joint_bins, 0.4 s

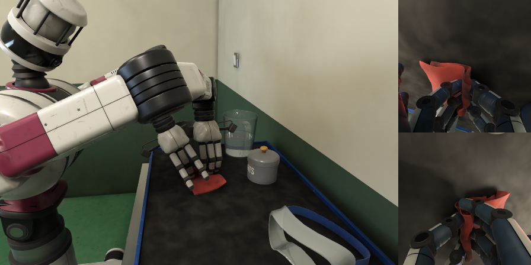R joints 126 4 71 84 112 87 -27, 542 8 987, 4 -20 -98, 18 -96 20, 2, tips 0 -8 145, 23 1 146, 0 12 148, -23 4 147. L joints 127 20 76 123 83 72 -152, 486 -6 987, 41 -11 -91, -18 96 -20, 1, tips 0 11 146, 23 -89 139, 0 -8 148, -23 -89 139. Torso joints 159. Camera 441 -644 1341, 11 93 -34, 99 -12 -1

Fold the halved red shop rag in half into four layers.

130 137 133 132 131 125 126 0 128 128 128 128 128 128 128 128 128 128 128 128 134 119 131 117 142 137 119 0 128 128 128 128 127 127 128 128 128 128 128 128 128
